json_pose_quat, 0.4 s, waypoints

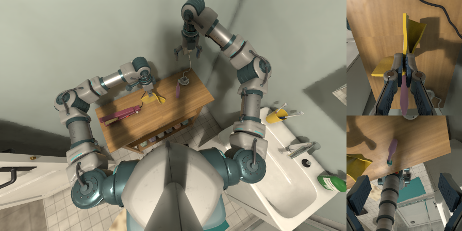R 553 -152 1155, 0 0 -100, 0 -100 0, 96. L 470 71 997, -1 0 -100, 97 25 -1, 3. Base. Head -8 69. Camera 59 -9 1666, 35 -5 -93, -14 -99 0
{"right": {"position": [0.553, -0.152, 1.155], "rotation": [0.001, 1.000, 0.000, -0.002], "gripper": 0.096}, "left": {"position": [0.470, 0.071, 0.997], "rotation": [0.003, -0.612, -0.791, 0.003], "gripper": 0.003}, "base": [0.000, 0.000, 0.000], "head": [-0.144, 1.200]}

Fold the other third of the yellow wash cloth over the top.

{"right": {"position": [0.553, -0.151, 1.155], "rotation": [0.000, 1.000, 0.000, -0.001]}, "left": {"position": [0.474, 0.070, 1.000], "rotation": [0.002, -0.612, -0.791, 0.002], "gripper": 0.005}}
